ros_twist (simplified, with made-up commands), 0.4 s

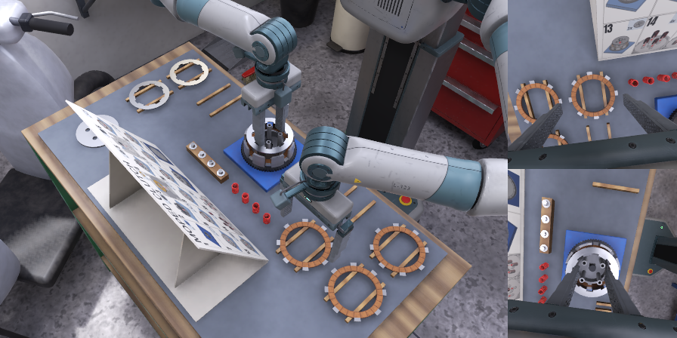R 487 29 100, 0 0 -100, -100 1 0, 53. L 593 265 73, 0 0 -100, -1 -100 0, 128. Camera 976 531 909, -39 -45 -81, -75 66 -1

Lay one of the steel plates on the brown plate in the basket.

right_twist: {linear: {x: 0.000, y: -0.001, z: -0.006}, angular: {x: 0.00, y: 0.00, z: 0.00}}
right_gripper: {position: 0.056}
left_twist: {linear: {x: 0.001, y: -0.002, z: 0.001}, angular: {x: 0.00, y: 0.00, z: 0.00}}
left_gripper: {position: 0.128}
